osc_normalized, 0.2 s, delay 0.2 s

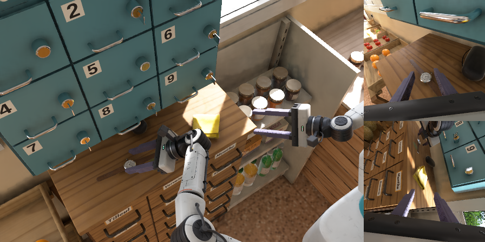R 497 9 83, 76 53 -37, 54 -22 81, 60. L 622 422 40, 50 65 -57, 79 -62 0, 59. Camera 75 568 1074, 47 -29 -83, -55 -84 -1

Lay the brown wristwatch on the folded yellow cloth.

[0.000, 0.000, 0.000, 0.000, 0.000, 0.000, 0.07, 0.007, 0.013, -0.032, 0.000, 0.000, 0.000, 0.07]
